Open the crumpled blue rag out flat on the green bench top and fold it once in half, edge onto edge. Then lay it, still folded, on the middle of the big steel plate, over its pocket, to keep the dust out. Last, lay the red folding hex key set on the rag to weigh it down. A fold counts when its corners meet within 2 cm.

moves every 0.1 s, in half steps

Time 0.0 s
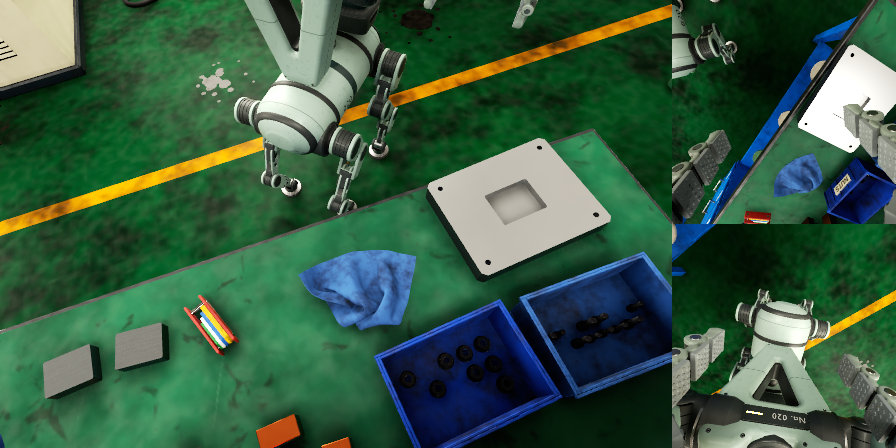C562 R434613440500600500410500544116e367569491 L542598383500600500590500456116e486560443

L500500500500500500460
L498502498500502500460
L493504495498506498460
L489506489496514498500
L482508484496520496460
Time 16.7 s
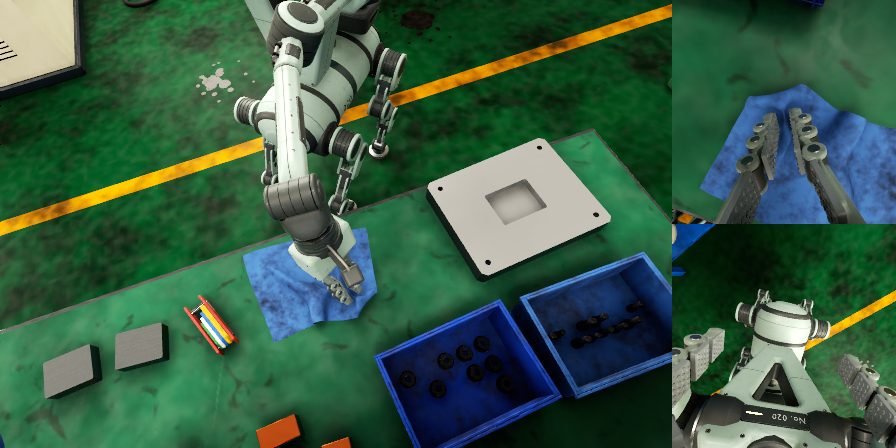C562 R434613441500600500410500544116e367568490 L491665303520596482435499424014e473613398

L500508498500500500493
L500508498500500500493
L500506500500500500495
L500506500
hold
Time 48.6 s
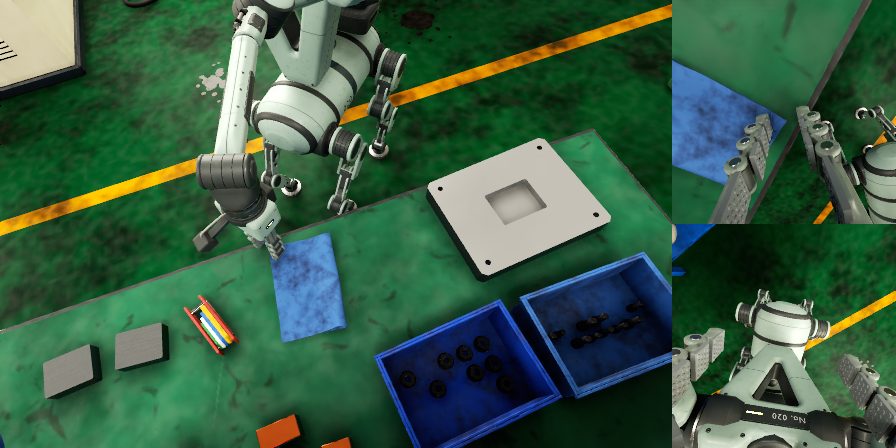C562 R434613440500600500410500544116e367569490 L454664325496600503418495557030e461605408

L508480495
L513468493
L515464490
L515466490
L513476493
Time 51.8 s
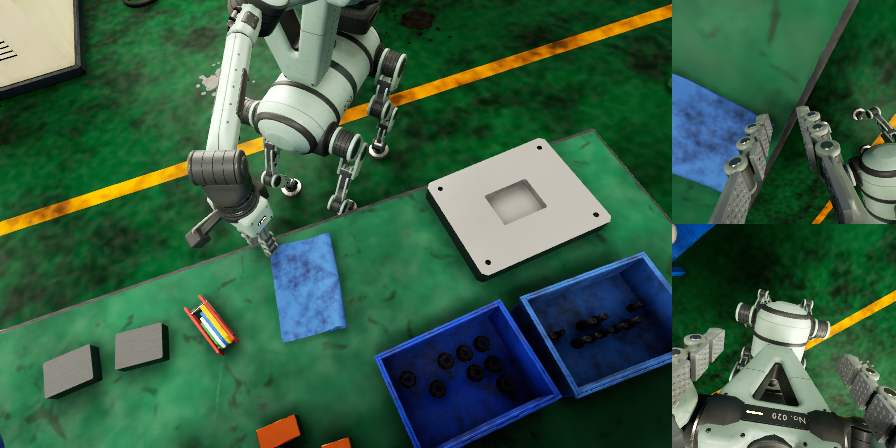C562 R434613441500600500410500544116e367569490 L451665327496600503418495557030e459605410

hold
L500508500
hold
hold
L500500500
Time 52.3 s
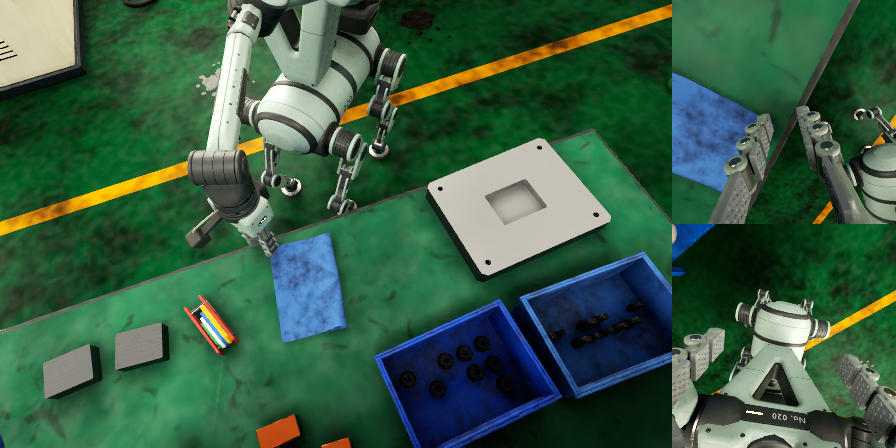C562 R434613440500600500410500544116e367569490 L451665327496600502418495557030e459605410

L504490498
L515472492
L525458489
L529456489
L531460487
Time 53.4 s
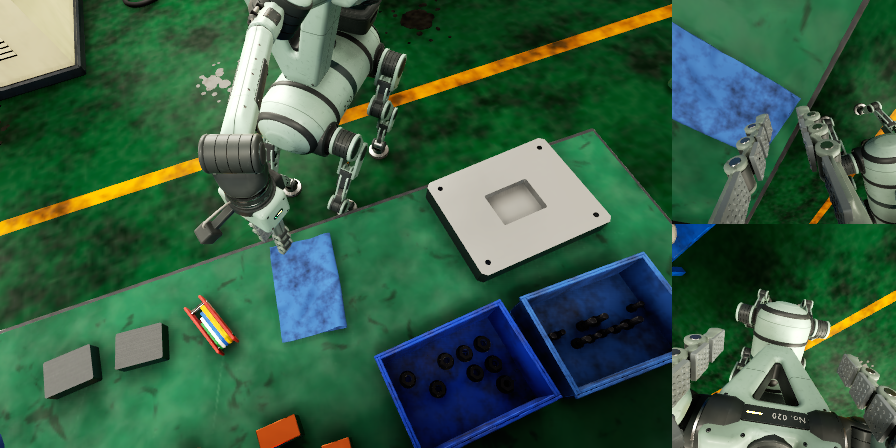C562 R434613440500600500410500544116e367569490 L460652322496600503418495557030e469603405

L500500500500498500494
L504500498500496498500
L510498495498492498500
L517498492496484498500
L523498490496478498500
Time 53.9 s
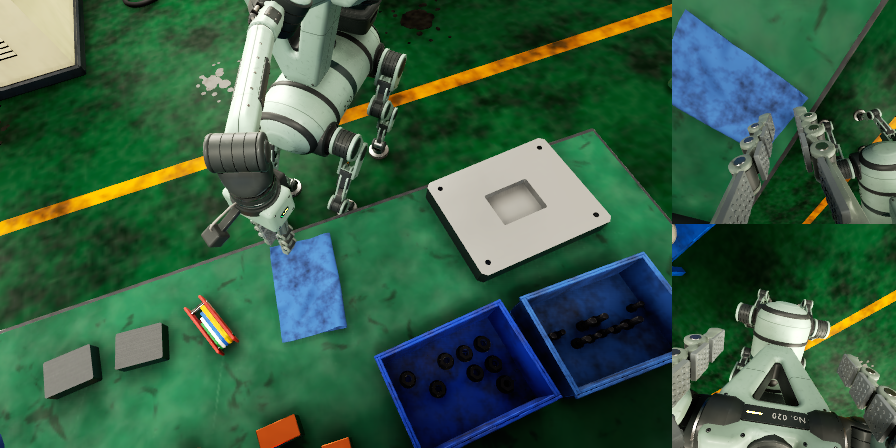C562 R434613440500600500410500544116e367569490 L463652321497600501413497549024e469603405

L531498485494472497500
L536500482494468497500
L538500482494466499500
L540502480494466501500
L538504482494466501500
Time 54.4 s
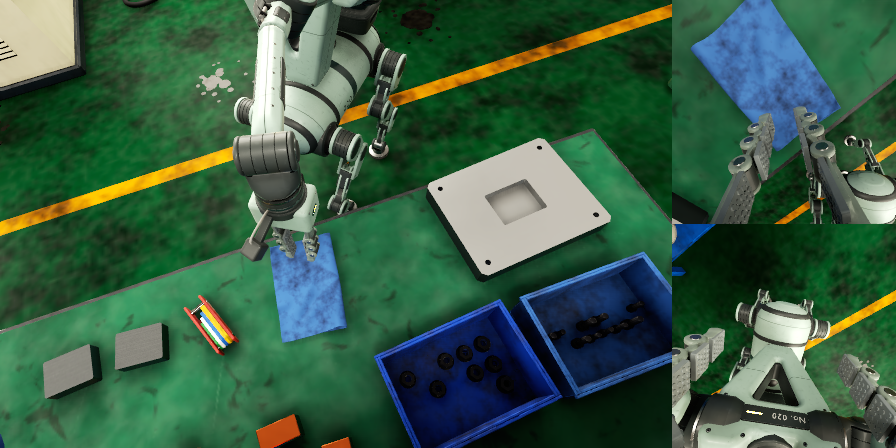C562 R434613440500600500410500544116e367569490 L473652316499600495402500519024e471602404

L538506482496466500500
L538510480496466502500
L538514480496466502500
L535514484496470502500
L529510487496474502500
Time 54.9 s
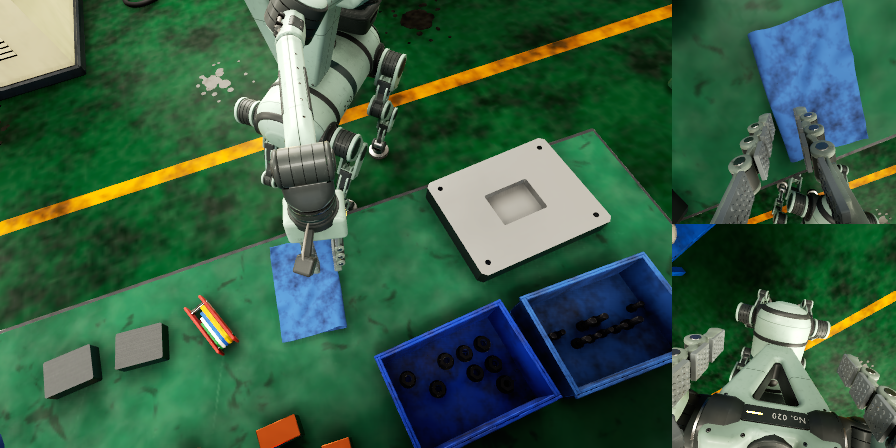C562 R434613440500600500410500544116e367569490 L484655312499600491401498488024e475604401

L519508490496482502500
L511506493498490500500
L506502495500494500500
hold
hold
hold
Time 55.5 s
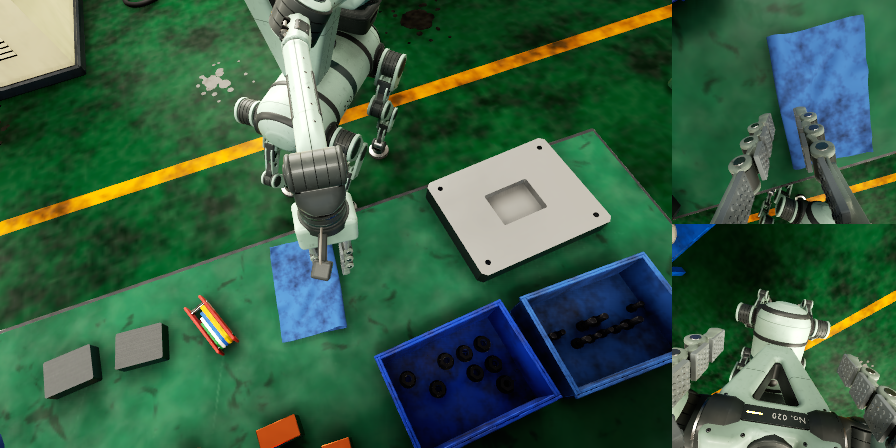C562 R434613440500600500410500544116e367569490 L486656310499599490402497480024e477605400

L500504500
L502508500500500498500
L502512498502500498500
L502516496504500498500
L504524496504502498500
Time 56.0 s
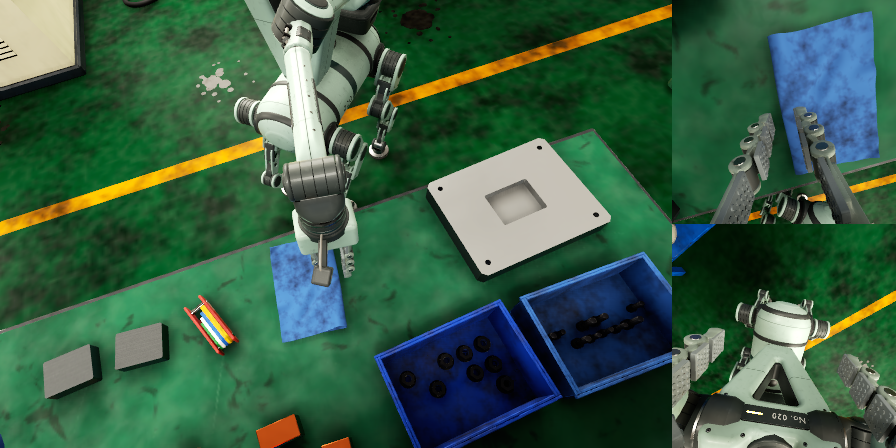C562 R434613440500600500410500544116e367569490 L486659310501600492402499480024e478607399

L502526498502502498500
L502526500502500498500
L500522498
L500516498
L500512500
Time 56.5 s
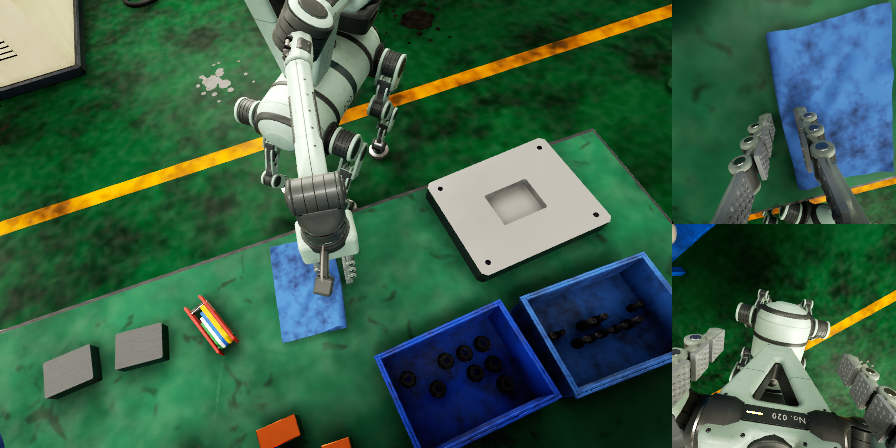C562 R434613440500600500410500544116e367569490 L487665309502600493402500481024e477610398

hold
hold
L500506500500500500476
hold
hold
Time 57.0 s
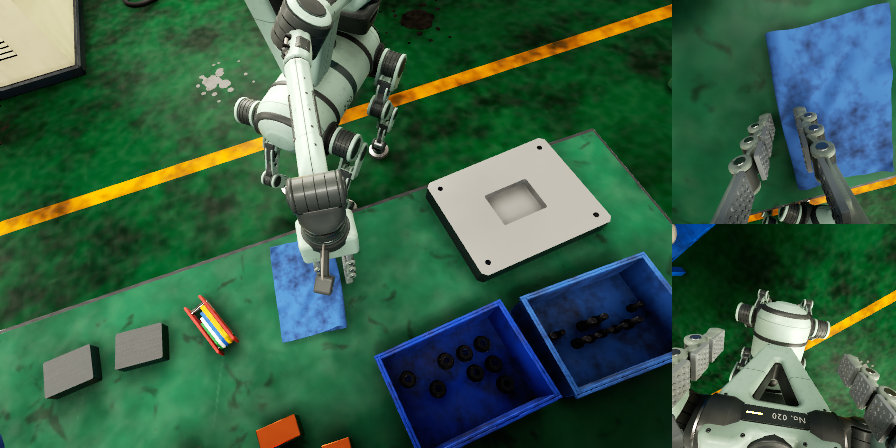C562 R434613440500600500410500544116e367569490 L487665309501600492402500481024e477610398

hold
hold
hold
hold
hold
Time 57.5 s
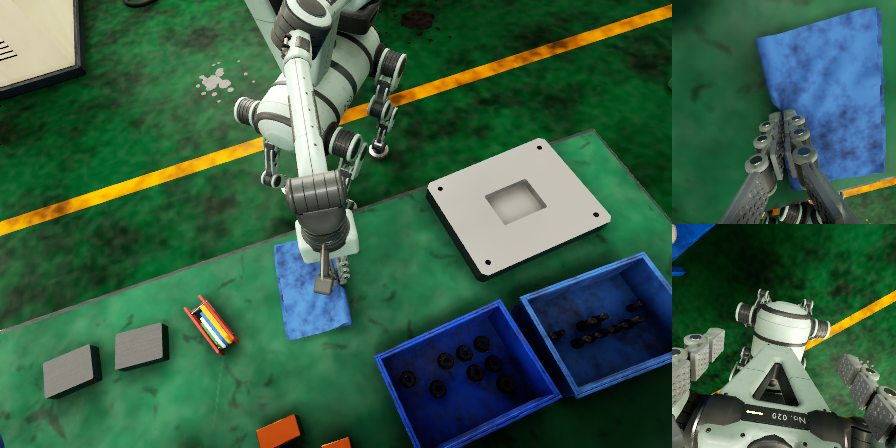C562 R434613441500600500410500544116e367569490 L487665309501600492402500481002e477610398

hold
hold
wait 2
L508502503502498500500
L517498506504498502500e512492501
L531494511504494502500e516484500
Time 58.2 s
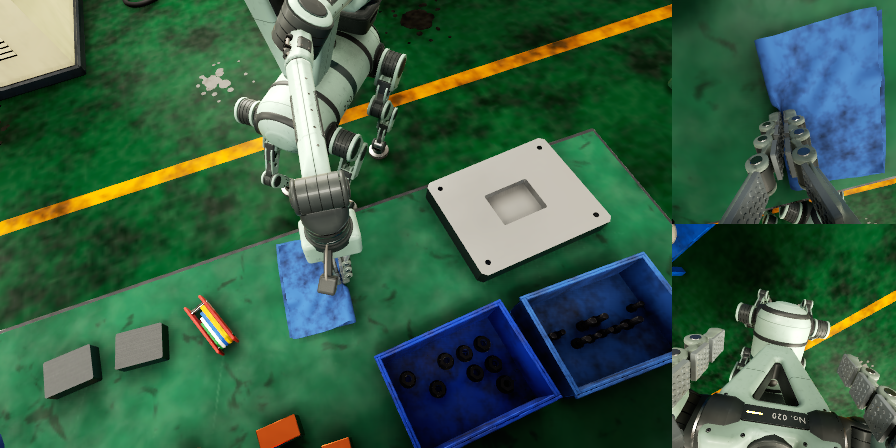C562 R434613440500600500410500544116e367569490 L488665310501600494402500480001e478609398

L544490516504492502500
L556488520504490502500
L565488524506486501500
L567488523506486501500
L565486524506488499500
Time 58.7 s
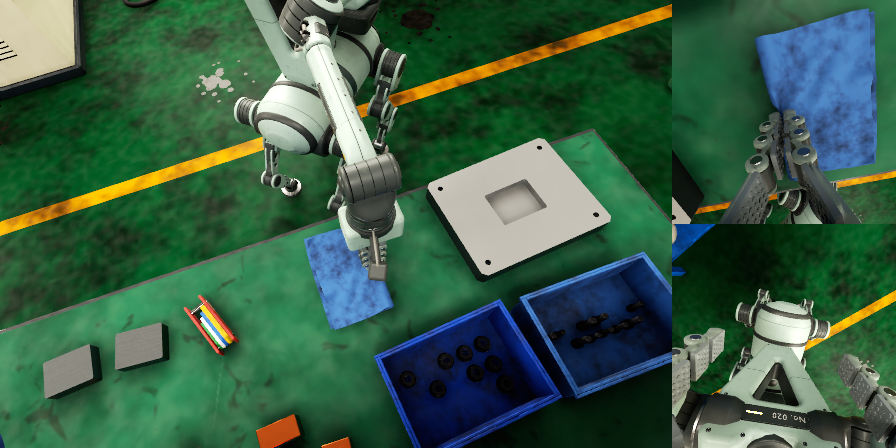C562 R434613440500600500410500544116e367569490 L504662316500600498405499470001e482604399

L563478522504488500500
L561472522502490500500
L557464522502494500500
L552460521502494500500
L546460517
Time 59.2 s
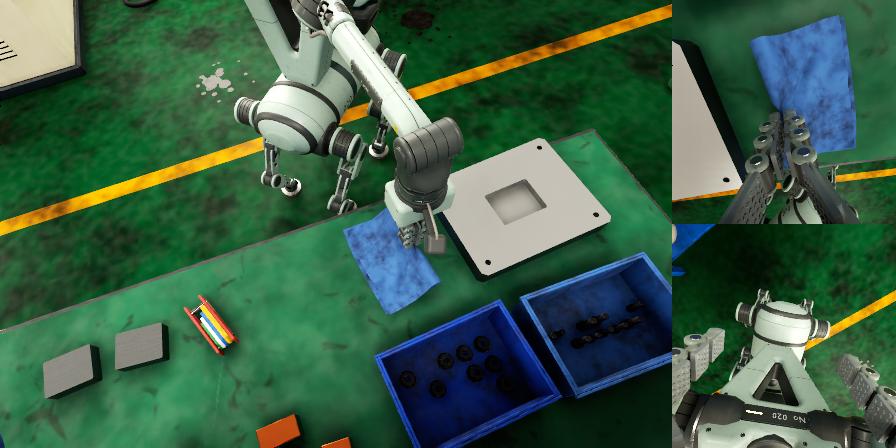C562 R434613440500600500410500544116e367569490 L520654322500600500408500462001e488598400

L540466514500498498500
L527476509
L517486506
L508494503
hold
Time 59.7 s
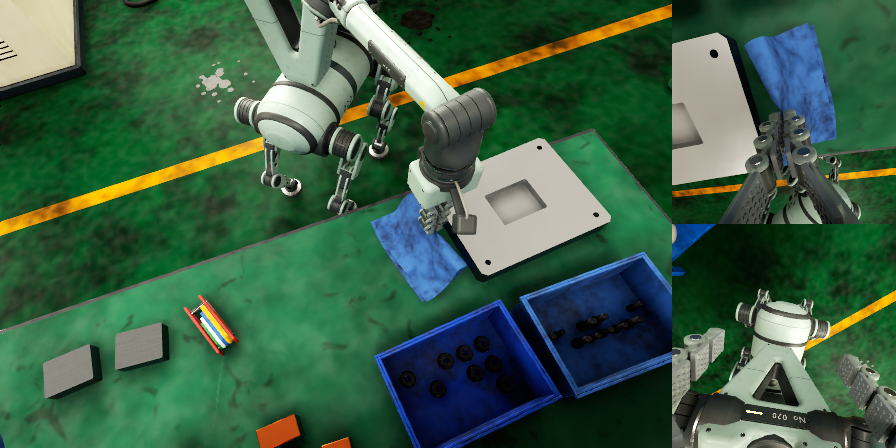C562 R434613440500600500410500544116e367569490 L527648325500600500408500461001e491596401

hold
hold
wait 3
L504494502
L513488507
L525484512
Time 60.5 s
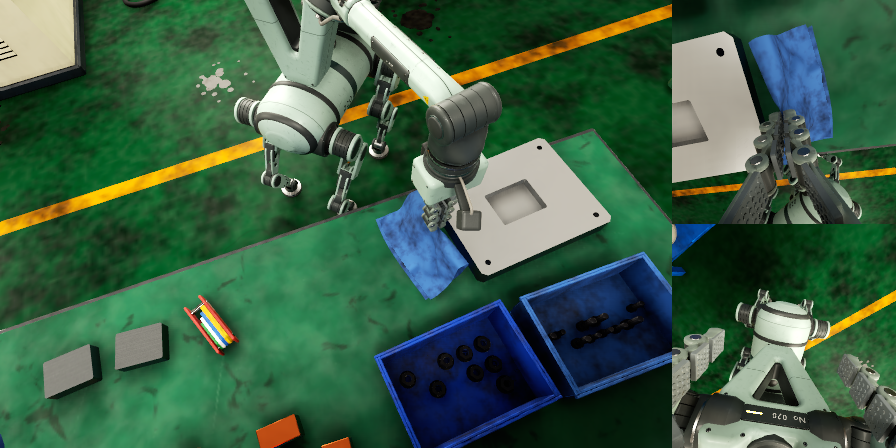C562 R434613440500600500410500544116e367569490 L529646326500600500408501461001e492595402

L538486516500500502500
L551490523
L559494526
L563498526
L565506526
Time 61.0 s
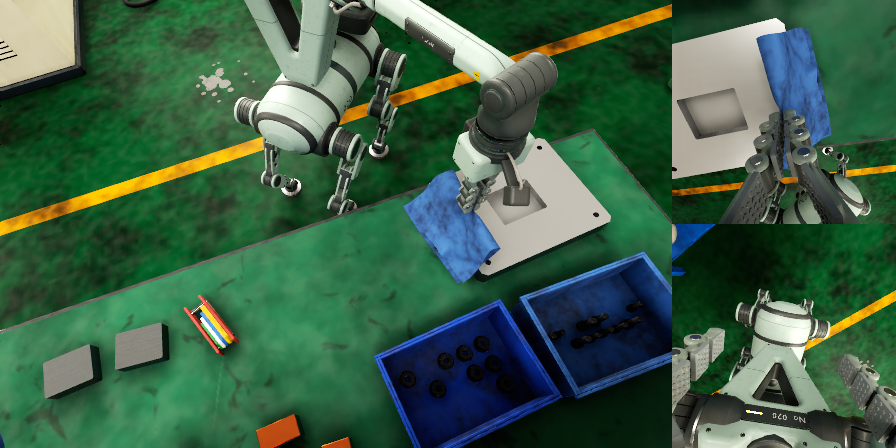C562 R434613440500600500410500544116e367569490 L544644332499600500408500461001e498592403

L563514526
L561518526
L561522526e524492504
L561526524
L561528524
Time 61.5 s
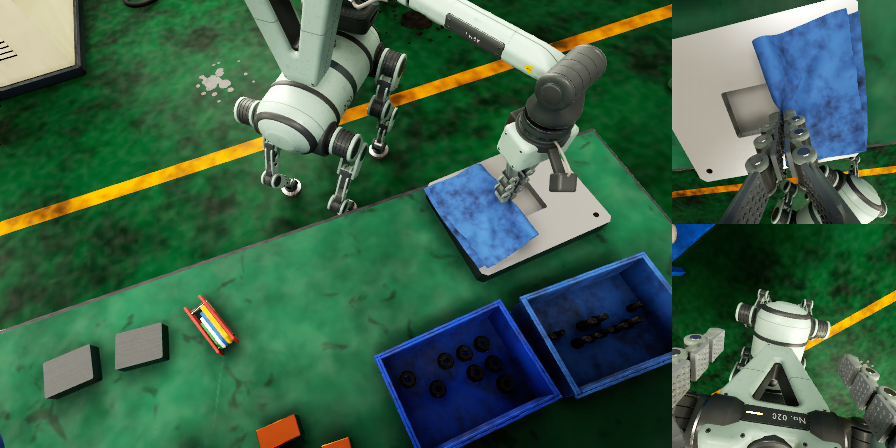C562 R434613440500600500410500544116e367569490 L561650339499600500408499461001e505590403

L559526524
L553522523
L546516519
L531510513
L521508508
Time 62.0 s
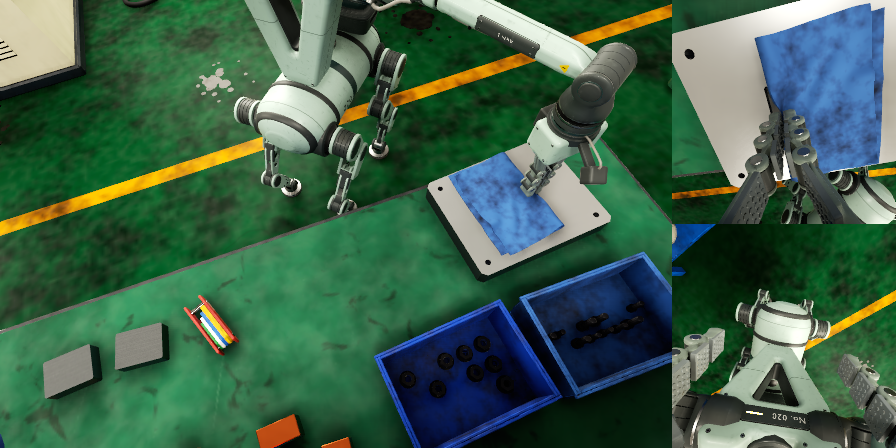C562 R434613440500600500410500544116e367569490 L573655344499600500408499461001e512591403

hold
L502500502
hold
hold
L502500500
L506502499
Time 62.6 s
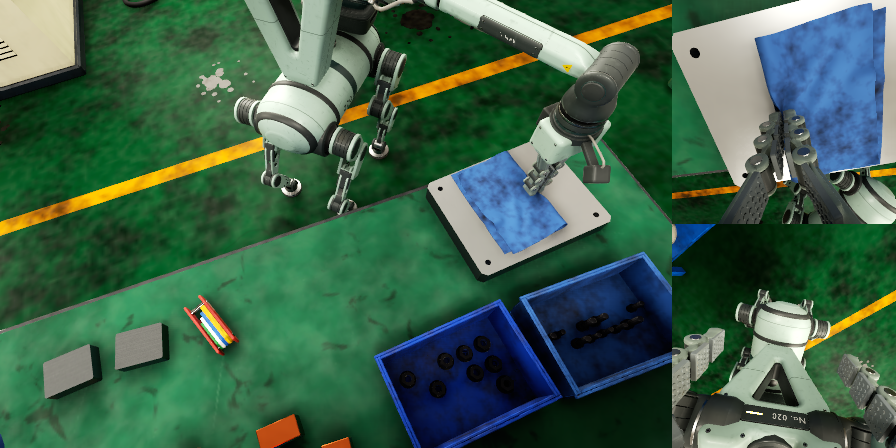C562 R434613440500600500410500544116e367569490 L574655345500600500408500461001e513591403

L512502499498498500500
L514502499
L516502498
L516502496500500498500
L514504499
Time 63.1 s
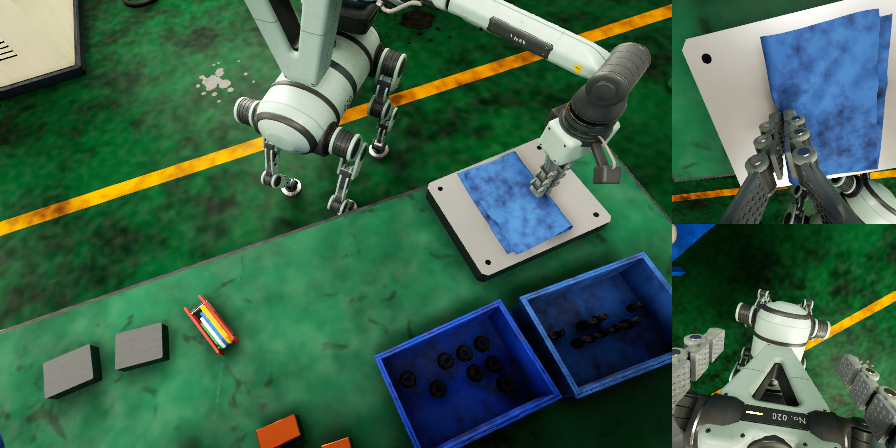C562 R434613440500600500410500544116e367569490 L577656344499600499408499461001e516592403

L514504501500500498524
hold
L510504503502498498500
hold
hold
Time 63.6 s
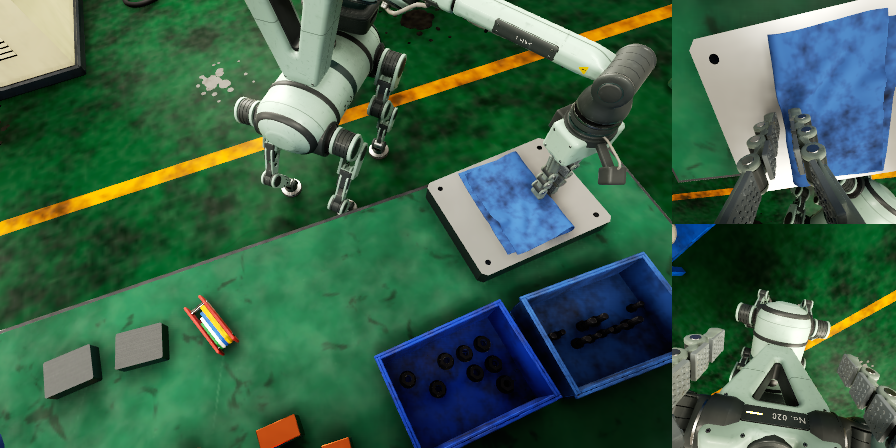C562 R434613440500600500410500544116e367569490 L579656344499600500408499460019e517593403

hold
hold
hold
hold
hold
L500488500
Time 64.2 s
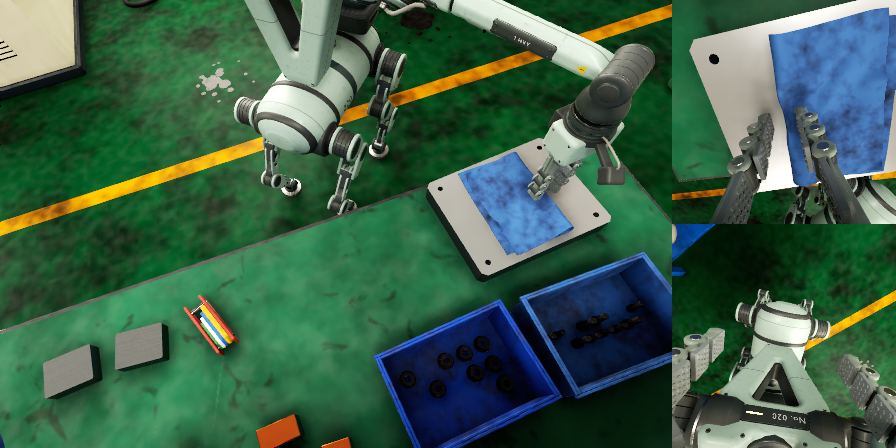C562 R434613440500600500410500544116e367569490 L579656344500600500408500460026e517593403

L498474500
L490460497498500500500
L479454492498502500540
L460456486496502500540
L442464480494500499540
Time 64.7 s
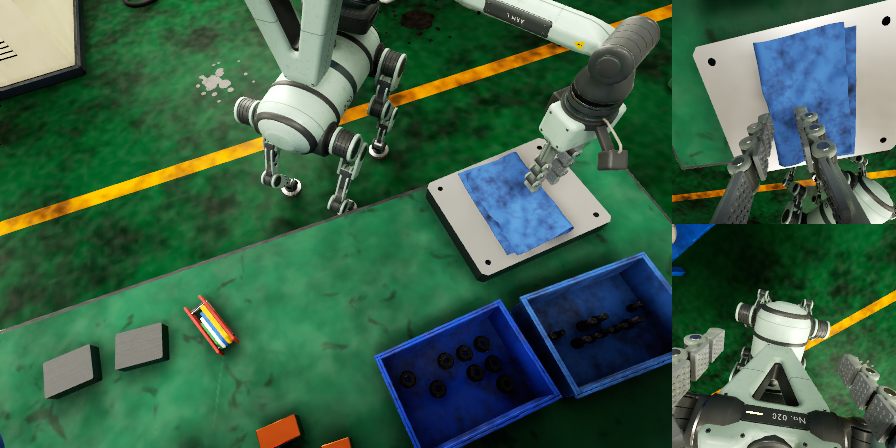C562 R434613440500600500410500544116e367569490 L572645342500600497408499461026e515590405

L423478474492502499540
L411490471490502501540
L406496469488502501500
L404496467488502499500e433486517
L404496467490502499500e439490516
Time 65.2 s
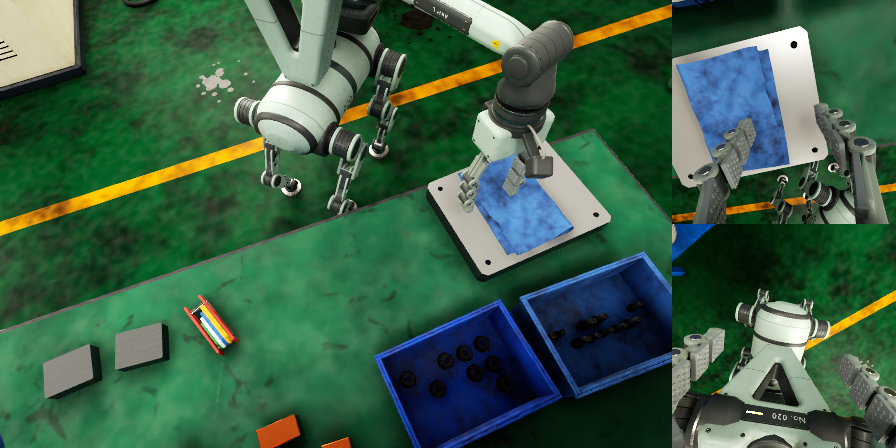C562 R434613440500600500410500544116e367569490 L547642333501599487407496463068e496585408

L406496467490502501500
L406496467488502501500
L406496469490502499500
L404496467490502499500
L404496466488502501500
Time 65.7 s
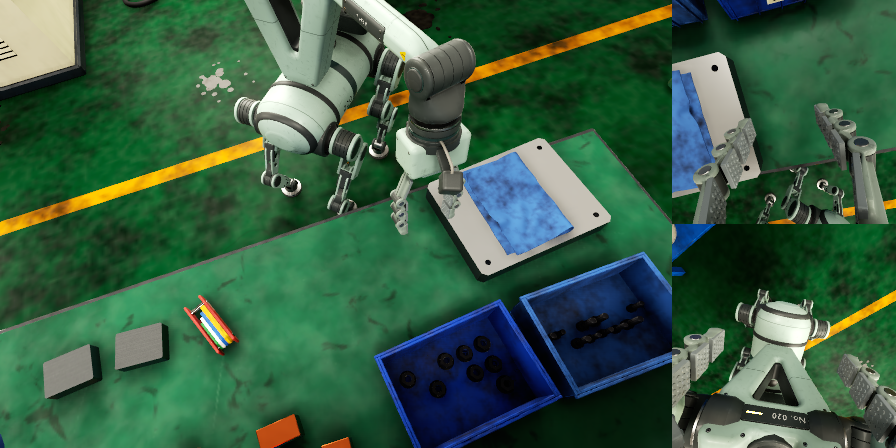C562 R434613440500600500410500544116e367569490 L521641324501597476406493465068e479586411

L406498467488504501500
L406498467488504501500
L404500467490502501500
L406502467490502499500
L406506467488502499500
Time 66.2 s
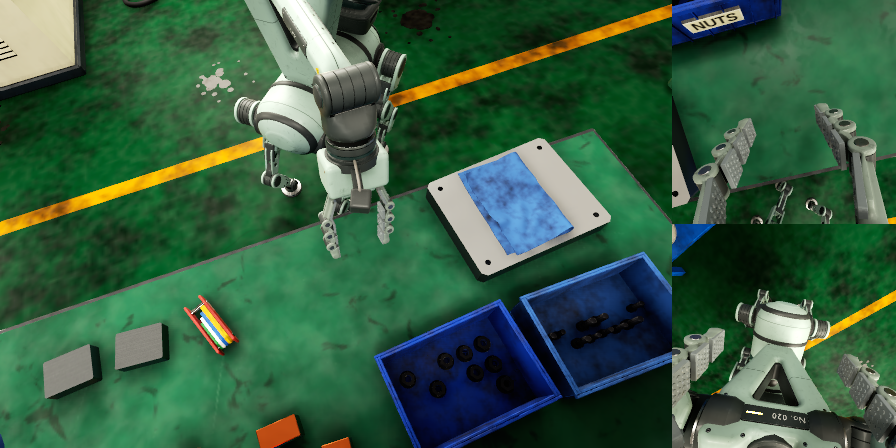C562 R434613440500600500410500544116e367569490 L495641314501594467406490469068e466590414

L406506467488502501500
L404506467488502501500
L406506467488502501500e473518507
L404506469488504501500
L406504467488504499500
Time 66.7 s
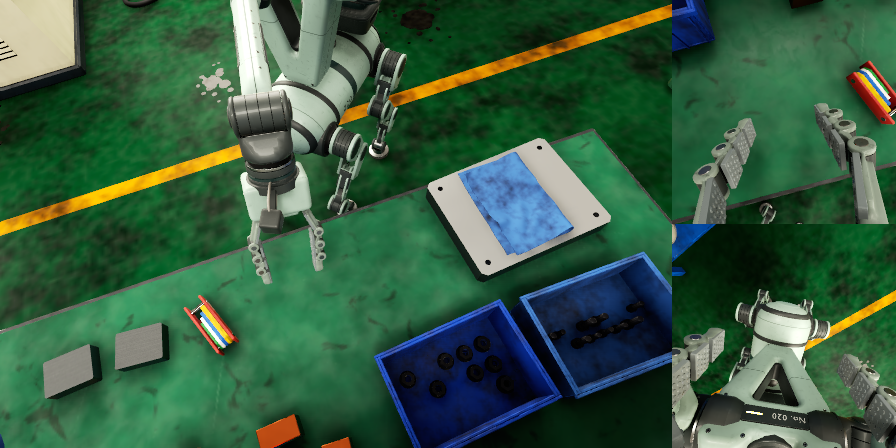C562 R434613440500600500410500544116e367569490 L468643305500590456405486472068e458596416

L404506467488502499500
L406508467488502501500
L406506467488502501500
L408506467488502501500
L417506470490504501500
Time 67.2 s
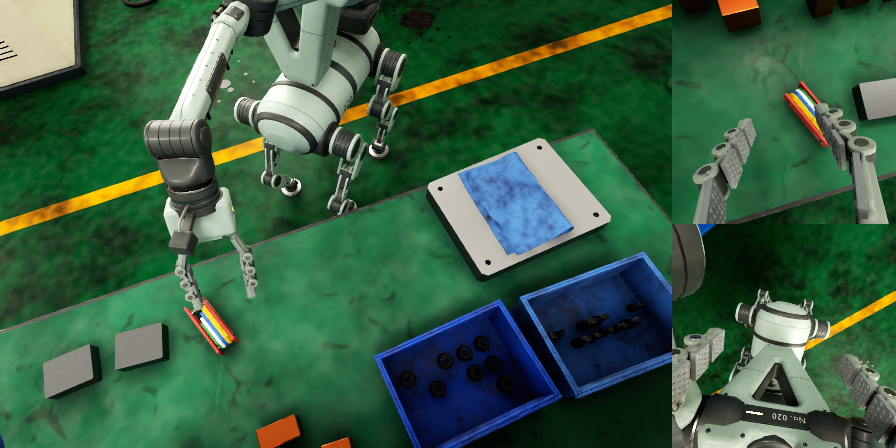C562 R434613440500600500410500544116e367569490 L442645296499585447405484475068e454606412

L431504475490504501500
L454502481492502501500
L471502487
L487500493
L496500496498500500500
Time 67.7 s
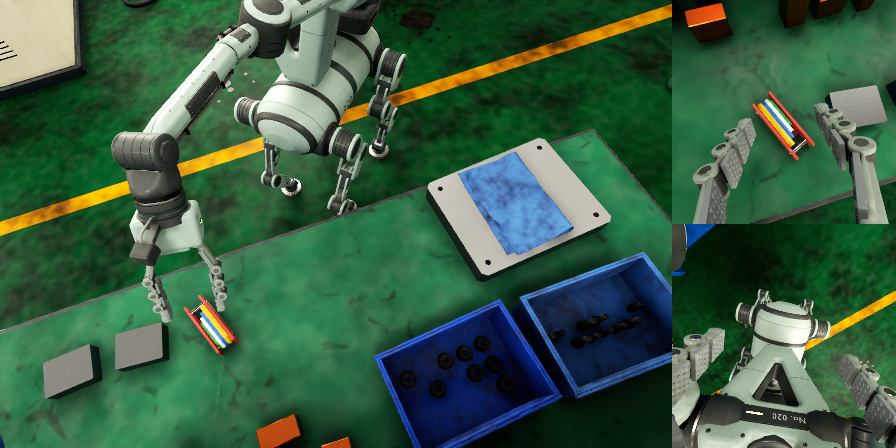C562 R434613440500600500410500544116e367569490 L432646292499583444404483477068e459613406

hold
L500500500
hold
hold
L500504500498500498514
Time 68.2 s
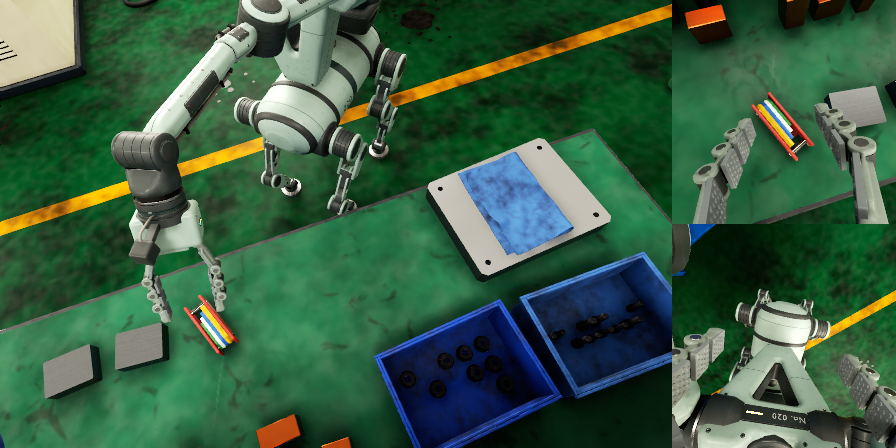C562 R434613440500600500410500544116e367569490 L432646292499582443404483477068e458613406

L500510498495498494500
L498518498493496487500
L498526498488496483500
L500530498486496481500
L500536498488494481500
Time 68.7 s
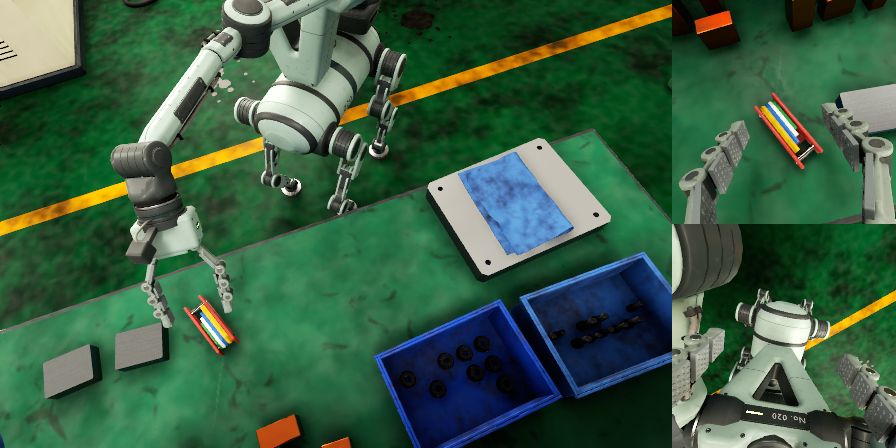C562 R434613440500600500410500544116e367569490 L432651292510577437403492475082e450617411

L500540496490494483500
L500542496493498489500
L500538498
L500532498498498498500
L500526500
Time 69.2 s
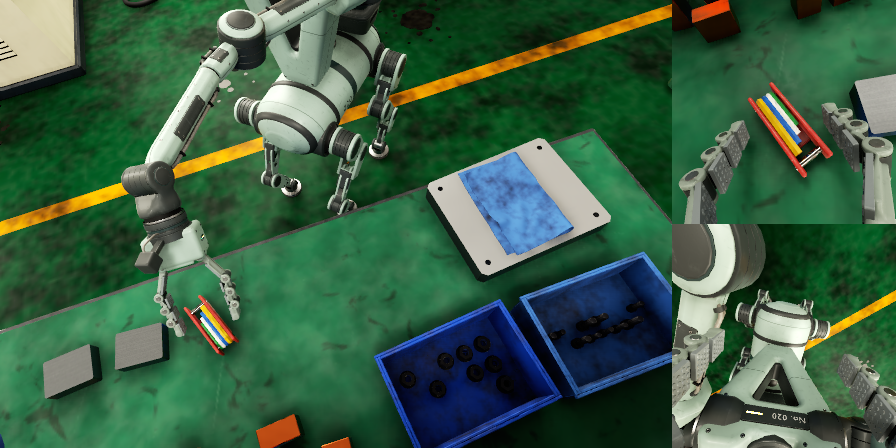C562 R434613440500600500410500544116e367569490 L432663291519572433404500472082e445624413

L500516500
L500506500
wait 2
L500500500500500500460
L500500500500500500460
L500500500500500500460
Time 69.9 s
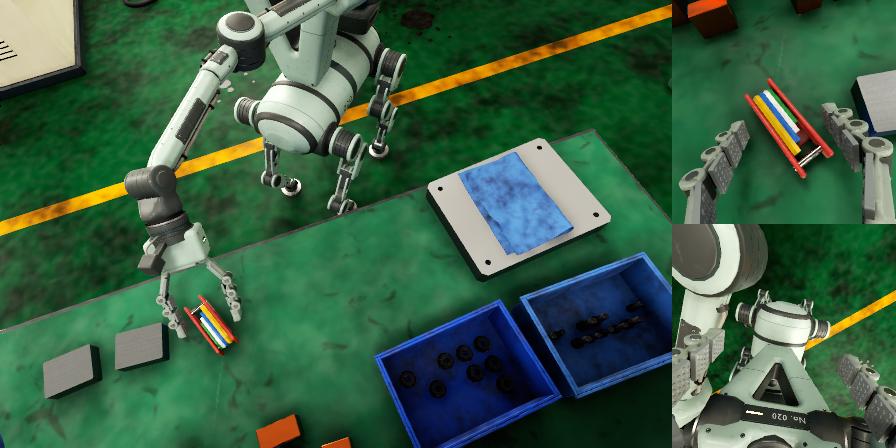C562 R434613440500600500410500544116e367569490 L432664291519572433404500472082e445626413

hold
L500500500500500500460
L500500500500500500460
L502502500500500500460
L500502500500502500460
